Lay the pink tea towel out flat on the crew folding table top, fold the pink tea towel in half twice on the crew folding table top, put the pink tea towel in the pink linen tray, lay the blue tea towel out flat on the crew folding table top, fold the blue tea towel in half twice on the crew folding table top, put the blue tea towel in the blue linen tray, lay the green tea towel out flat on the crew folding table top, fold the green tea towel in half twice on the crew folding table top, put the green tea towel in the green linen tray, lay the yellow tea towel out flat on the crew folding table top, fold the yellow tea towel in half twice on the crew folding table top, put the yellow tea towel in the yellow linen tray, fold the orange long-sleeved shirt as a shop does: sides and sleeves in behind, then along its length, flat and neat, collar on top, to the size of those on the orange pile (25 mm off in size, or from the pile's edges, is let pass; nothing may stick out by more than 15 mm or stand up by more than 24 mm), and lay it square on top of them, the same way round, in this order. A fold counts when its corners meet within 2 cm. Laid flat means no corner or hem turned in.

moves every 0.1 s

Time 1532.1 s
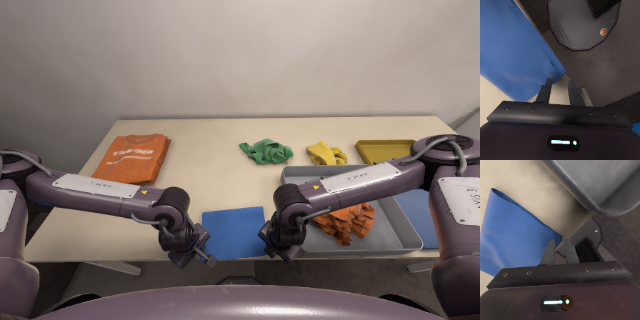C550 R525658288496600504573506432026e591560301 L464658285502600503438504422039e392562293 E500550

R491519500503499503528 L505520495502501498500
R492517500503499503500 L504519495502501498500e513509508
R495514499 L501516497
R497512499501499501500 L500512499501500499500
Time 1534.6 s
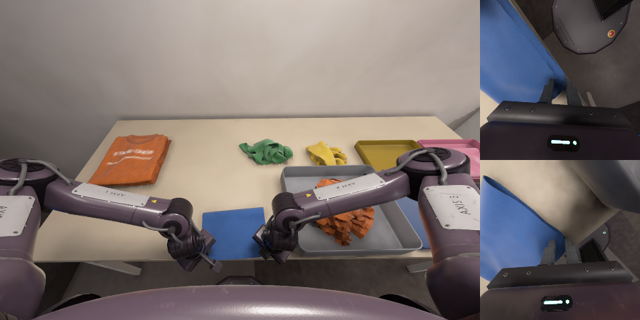C550 R521668290491599507574511433019e590568301 L468668285506600506437509423023e394568294 E500550

R498504500500500499493 L497505500499500501490
R498504500 L497506500
R498504499499501499495 L497506500500500501492
R498504500 L498506500
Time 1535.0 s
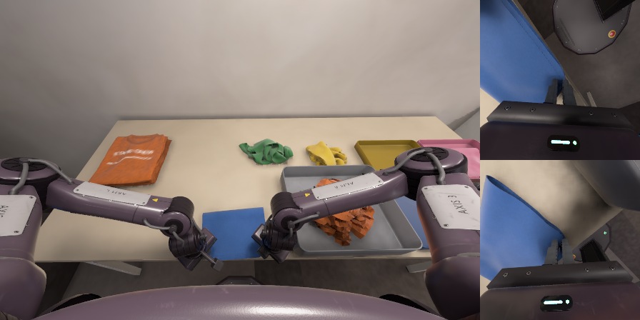C550 R520668291491599508574512433008e589568301 L469667286506600506437509423009e395568294 E500550

R498504500 L497506500
R498504501 L498506501
R498504502 L498507502499500501500
R497504502 L499507502
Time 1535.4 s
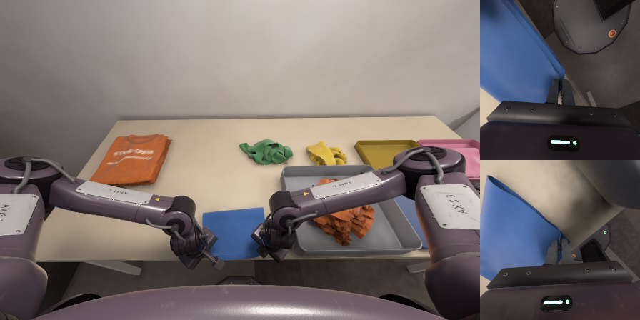C550 R519667291492599507573511433007e589568302 L469667287506600506437508423006e395568295 E500550

Re505496499
hold
hold
hold
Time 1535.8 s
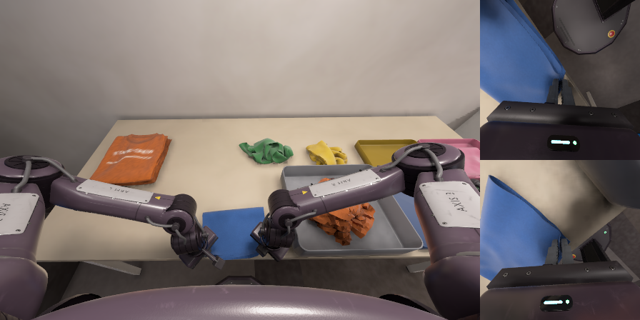C550 R519667292492599507573511433007e588566303 L470667287505600506437508423006e396568296 E500550

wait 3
R499504498
R499504495
R499504491
R500504488
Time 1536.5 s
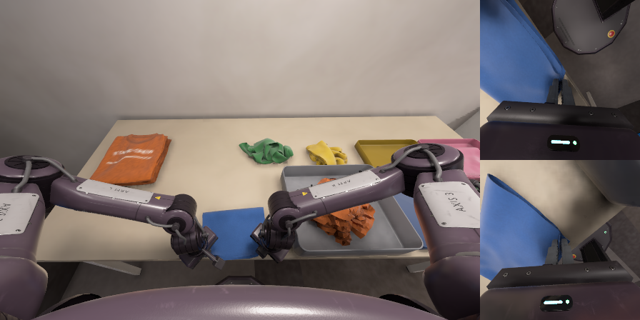C550 R519667290492599508573511433007e588567303 L470667287505600506437508423006e396568296 E500550

R500503488
R500501489
R501500491500499499509
R502498493
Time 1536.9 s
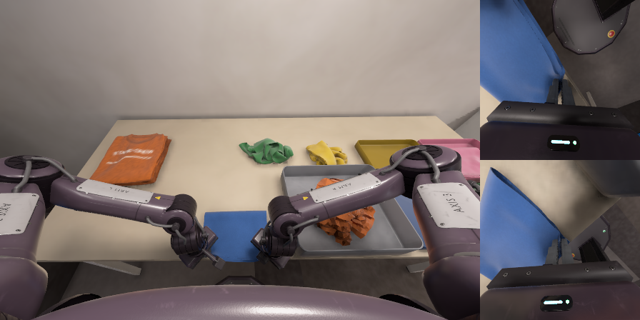C550 R519666286492599508574511433006e587568302 L470666287505600506437508423006e396568296 E500550

R503497493499500499537
R504498493
R505499493500500500529
R505500495
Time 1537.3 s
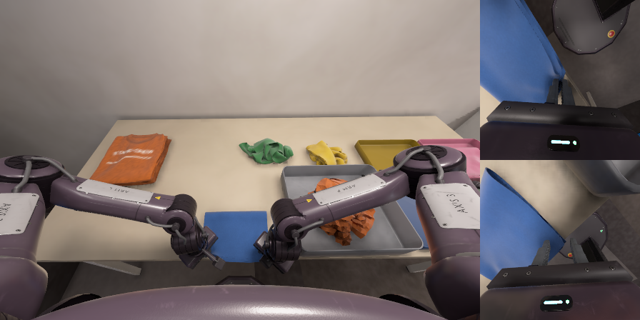C550 R522665284492599507574511433047e589567302 L470667287505600506437508423006e396568296 E500550

R502500497
R500501499
hold
hold
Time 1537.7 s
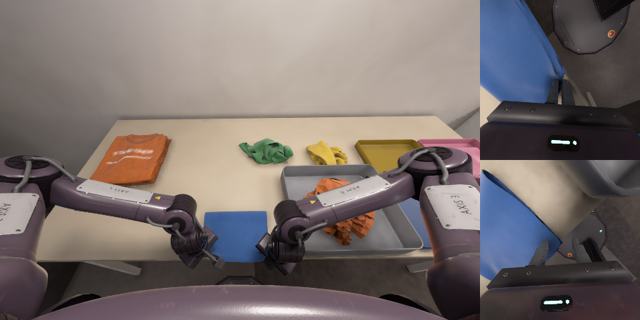C550 R523665283492599507574511433047e591567301 L469667287505600506437508423006e396568296 E500550

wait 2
R497500499
R496499499500501500500
R494499500501502501500
R492499501502502502500
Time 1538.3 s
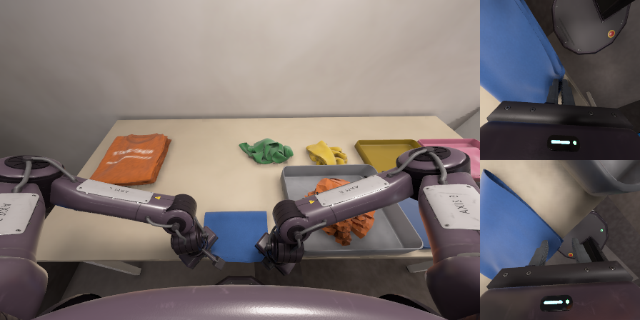C550 R522665283492599508573512432047e590567301 L470667287505600506437508423006e396568296 E500550

R492501501
R494503501501501501500
R496505500
R498506499
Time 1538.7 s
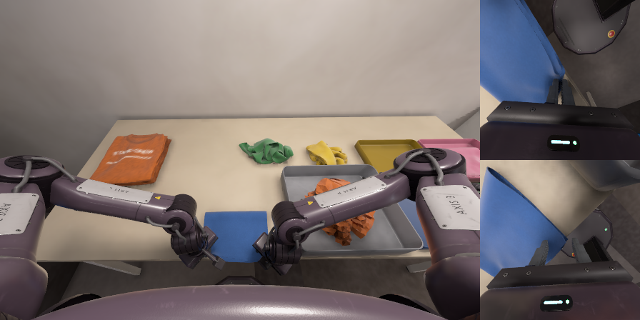C550 R520665284490599510571514431047e589569301 L470667287505600506437508423006e396568296 E500550

R498507499
R498506500
R498504500
R499503499
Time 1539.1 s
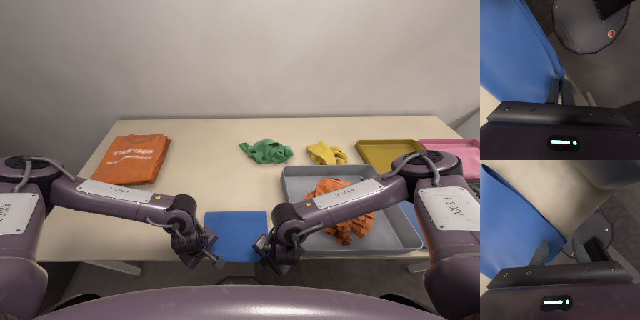C550 R519667284490599510571514431047e589570301 L469667287505600506437508423006e396568296 E500550

hold
hold
R499502500500500499494
hold
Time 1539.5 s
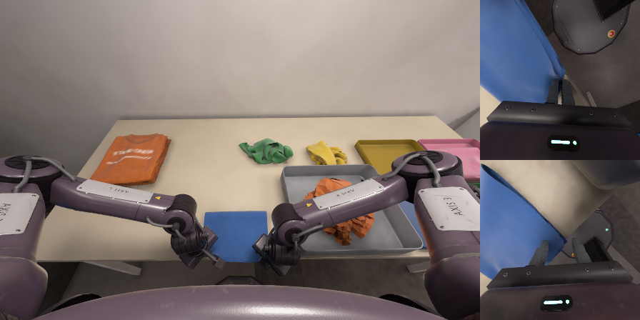C550 R519667284490599510571515431047e589570301 L469667287505600506437508423006e396568296 E500550

hold
R499502499499500500504
R499503499499500499504
hold
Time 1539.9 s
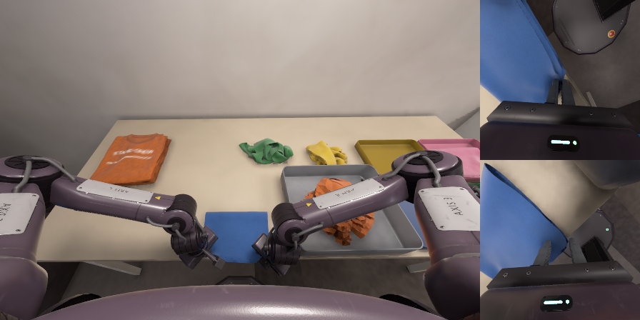C550 R519667284489599510571515431036e589570301 L470667287505600506437508423006e396568296 E500550

R499503499500500499492
R498503500
R498503502499500499493
R497503503
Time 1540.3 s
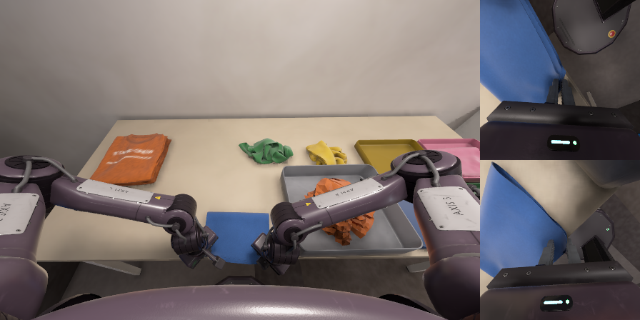C550 R518667284489599510571515431023e589570301 L470667287505600506437508423006e396568296 E500550

R498504503500500499494 L497506501
R498504503
R498504502500500499493
R497504503
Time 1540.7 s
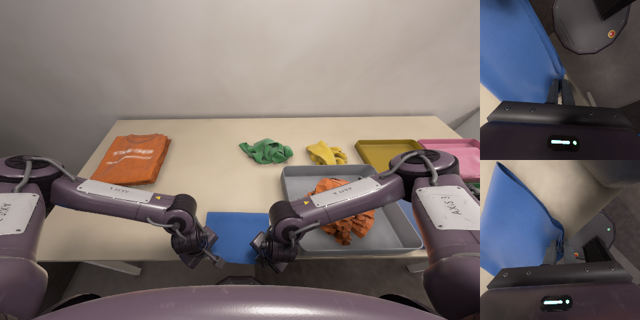C550 R517667286489599511571515431013e588570302 L470667287506600506437508423006e396568296 E500550

R498504502499500499495
R498504502
R499504501
R498504502
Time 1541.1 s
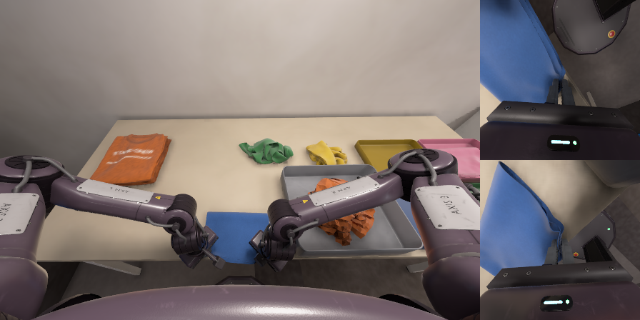C550 R517667286489599510571515431008e587570302 L470667287506600506437508423006e396568296 E500550

R498504503
R497504503
hold
hold
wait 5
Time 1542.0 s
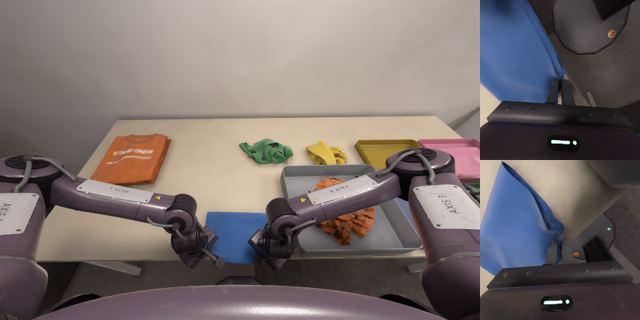C550 R516667287489599510571514431007e587570303 L470667287505600506437508423006e396568296 E500550

R499503501500501499500 L497505501
R499501501500502498500 L497503501
R500497501499504497500 L498499502501501501500
R501493502498505497500 L498494502
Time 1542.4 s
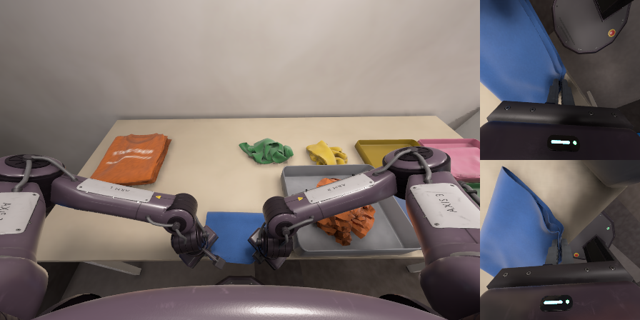C550 R517665287492599509568512428006e585569303 L470665287505600506436508423005e396568296 E500550

R502489502499506497495 L499490501502500500495
R502486501501507498500e507487500 L499487501503498500500
R501484501504508501500 L499485502505496498500
R500483503506508503500 L499483503507494496500
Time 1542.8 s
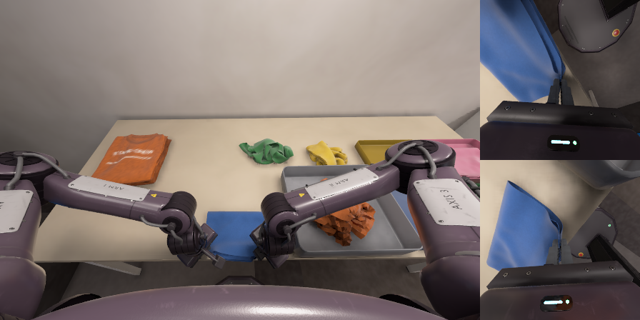C550 R518659288493599513560514421004e584566304 L470659288507599512440514421003e395565295 E500550

R499482505508508504500 L498483505509493496500e502491504
R499481506509508504500 L497483506509493495500e503491503
R498482506509508504500 L497484507509492495500e501493503
R497483505509508505500 L497486508508492494500e500496500
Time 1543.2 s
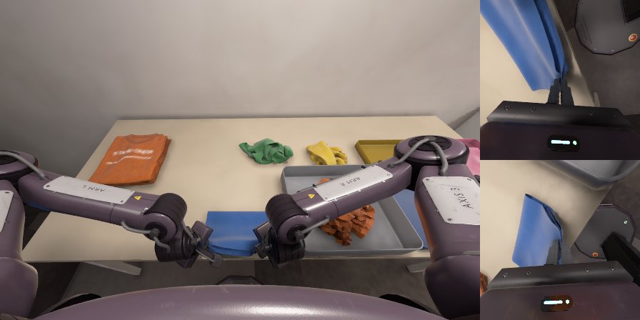C550 R518651291489596526549528418004e586563304 L470651291511596526451528418003e391562293 E500550

R497483506509508506500 L496487509508492494500e499496500
R499485506508508506500 L496489508509492494500e500498500
R498486506508507505500 L497489508509493494500e499501498
R498488505508506505500 L498492506507494495500e493521488
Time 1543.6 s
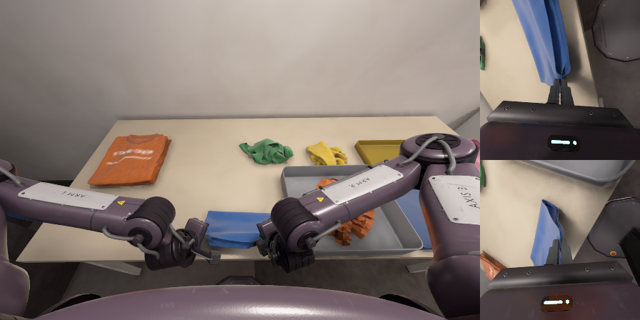C550 R518645294484591538538541417004e588561303 L470645295515591538462541417003e386561288 E500550

R497491503505504503500 L502495503504497495500e493542478
R497495500503502502500 L502499501503499496500e497550474
R497497499502502501500 L494502503502498499500e500548470
L488504503502498501500e502535476
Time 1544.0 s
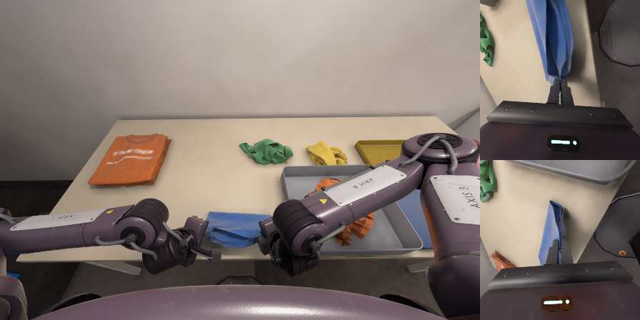C550 R518642296483588544532547418004e588561303 L471642296517589543467546418003e380578273 E500550

R497499498 L489506501e505519492
Le507511505
hold
R498500498
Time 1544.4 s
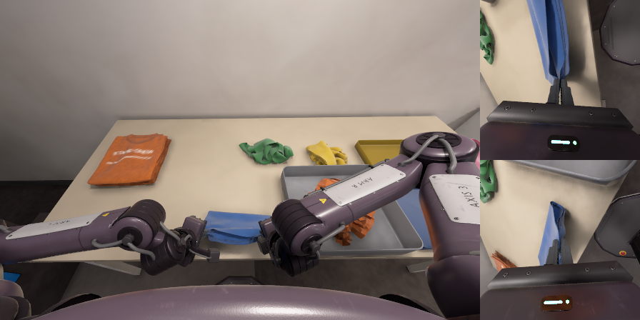C550 R518641296483588544532547418004e587561304 L470642296516588544467547418003e379581268 E500550

hold
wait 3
R498500498
hold
hold
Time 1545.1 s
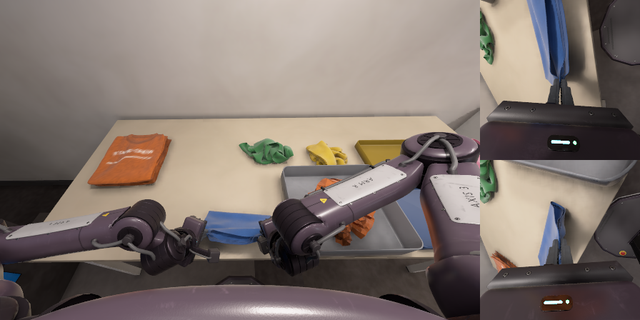C550 R518642296483588544532547418004e588561304 L470642296516588544467547418003e379581269 E500550

R498498500 L495503502500499499500
R499495504500501501500 L495500506499498499500
R500492511499503502500 L497496512499498498500e514501521
R501489516498504502500 L498493518498497497500e513493526
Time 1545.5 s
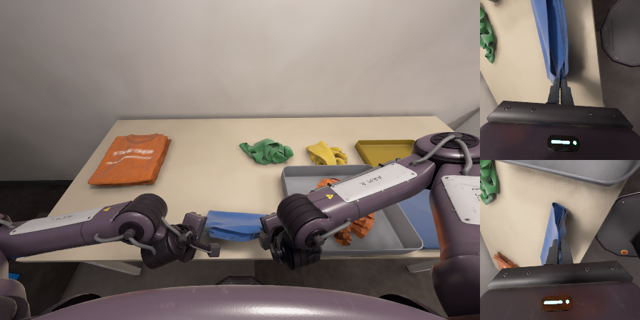C550 R518640299482588543530547417004e592559301 L471640299517588543470547417003e381580271 E500550

R501486520498504502500 L498490522498496497500e513486530
R501485523498505503500 L498488524498495497500e513481531
R501483524498505503500 L498486525498495497500e512478529
R501483524499504503500 L498485526498496497500e510476526
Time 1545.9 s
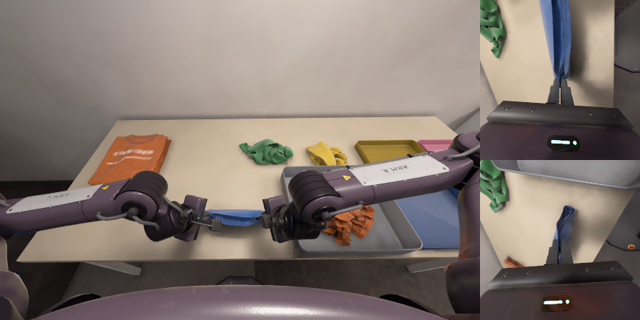C550 R519635308481589541523545414004e600553296 L471635308518589542476545414003e381571278 E500550

R500482527500504502500 L498483527500496496500e508475522
R499481529501505502500 L497482528501496496500e508479518
R500480530502505503500 L497481529501496497500e509486517
R500479530502504503500 L498480530502497497500e511490516
